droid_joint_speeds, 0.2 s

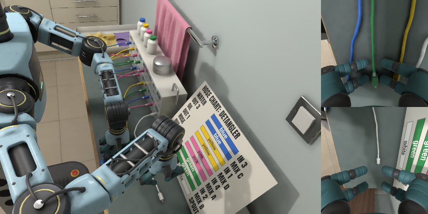R joints 76 82 -76 111 88 -91 29, 417 -384 910, 0 0 -100, 100 0 0, 24, tips 19 -20 109, 19 20 109, -19 20 109, -19 -20 109. L joints 72 -16 -97 72 73 -84 -94, 339 -166 787, 1 2 -100, 100 -9 0, 22, tips 19 19 109, 19 -19 109, -19 -20 109, -19 19 109. Torso joints 651. Base. Camera 224 -723 1590, 31 65 -69, 93 -34 10

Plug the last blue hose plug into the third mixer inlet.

[0.00, 0.00, 0.00, 0.00, 0.00, 0.00, 0.00, 0.78, 0.000, 0.000, 0.000, 0.000, 0.000, 0.000, 0.000, 0.000, 0.000, 0.000, 0.000, 0.000, 0.11, 0.01, 0.15, 0.11, 0.11, -0.17, 0.03, 0.80, 0.000, 0.000, 0.000, 0.000, 0.000, 0.000, 0.000, 0.000, 0.000, 0.000, 0.000, 0.000, 0.000, 0.000, 0.000, 0.00]
